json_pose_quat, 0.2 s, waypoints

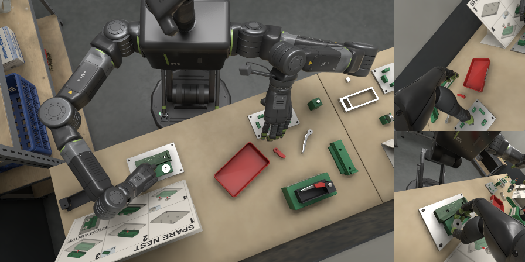R 511 -138 55, 0 0 -100, -77 63 0, 20, tips 16 29 124, 24 63 125, 6 65 125, -10 43 56, -22 42 50. L 340 254 203, 0 0 -100, -100 -2 0, 96, tips 15 12 123, 21 -106 124, 4 -106 125, -13 -107 122, -28 -104 102. Base. Camera 574 45 1009, -23 0 -97, -1 100 0
{"right": {"position": [0.511, -0.138, 0.055], "rotation": [0.001, -0.429, 0.903, 0.001], "gripper": 0.020, "thumb": [0.016, 0.029, 0.124], "index": [0.024, 0.063, 0.125], "middle": [0.006, 0.065, 0.125], "ring": [-0.010, 0.043, 0.056], "little": [-0.022, 0.042, 0.050]}, "left": {"position": [0.340, 0.254, 0.203], "rotation": [0.000, 0.713, -0.701, 0.000], "gripper": 0.096, "thumb": [0.015, 0.012, 0.123], "index": [0.021, -0.106, 0.124], "middle": [0.004, -0.106, 0.125], "ring": [-0.013, -0.107, 0.122], "little": [-0.028, -0.104, 0.102]}, "base": [0.000, 0.000, 0.000]}

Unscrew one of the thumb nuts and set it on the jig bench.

{"right": {"position": [0.511, -0.137, 0.058], "rotation": [-0.001, -0.428, 0.904, 0.001], "gripper": 0.005, "thumb": [0.013, 0.046, 0.119], "index": [0.023, 0.055, 0.123], "middle": [0.006, 0.055, 0.122], "ring": [-0.010, 0.042, 0.056], "little": [-0.021, 0.041, 0.051]}, "left": {"position": [0.341, 0.254, 0.203]}}
